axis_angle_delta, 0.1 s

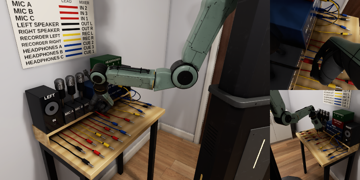R 344 456 76, 10 53 -84, 49 -76 -42, 0, tips 22 46 129, 25 66 131, 8 54 75, -14 52 67. Base. Camera -464 469 539, 88 -25 -39, -27 -96 2

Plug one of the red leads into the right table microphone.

position: 1.2 1.1 0.0; rotation: 0.45 -0.85 -0.25 2.0; thumb: 0.2 0.9 -0.5; index: 0.2 -1.0 -0.5; middle: 0.0 0.0 0.0; ring: 0.0 0.0 0.0
